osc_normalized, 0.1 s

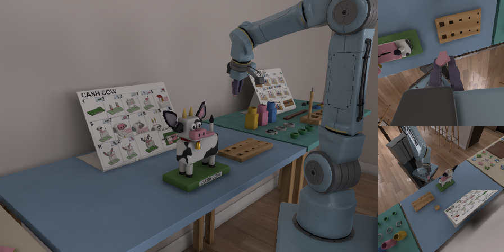R 368 -215 284, 15 -35 -92, -41 -87 26, 13. Base. Camera 191 893 461, 29 -92 -27, -95 -31 2

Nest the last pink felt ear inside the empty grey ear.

[0.071, 0.166, 0.001, -0.061, 0.028, -0.007, 0.75, 0.000, 0.000, 0.000]
